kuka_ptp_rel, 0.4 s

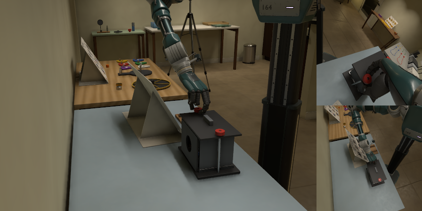R joints 40 80 -93 123 82 -23 -51, 263 -195 167, 1 -1 -100, 17 98 -1, 36, tips 15 21 124, 24 72 125, 6 72 125, -10 40 66, -21 39 60. Torso joints 902. Base. Camera 1208 411 575, -72 -61 -33, -64 77 -2

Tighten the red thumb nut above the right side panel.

PTP_REL {A1 9.40, A2 -9.09, A3 -1.77, A4 -6.79, A5 14.36, A6 -27.17, A7 -36.31}
GRIP(36.1)
